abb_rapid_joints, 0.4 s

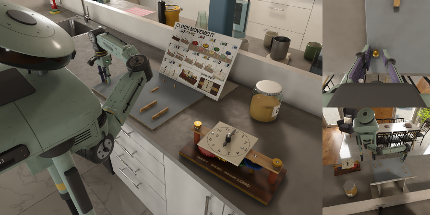R joints -17 107 -89 74 106 -96 89, 563 494 33, 0 0 -100, 7 -100 0, 30. Torso joints 621. Base. Camera 25 -621 719, 51 62 -60, 75 -66 -5
MoveAbsJ [-17.4,106.9,-89.0,74.1,106.0,-95.8,88.5], vmax, fine, tool0;
g_MoveTo 30.4;
Set_torso [620.5];
Set_base [0.0,0.0,0.0];

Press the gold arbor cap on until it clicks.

MoveAbsJ [-17.5,106.9,-89.0,74.1,106.0,-95.7,88.5], vmax, fine, tool0;
g_MoveTo 7.4;
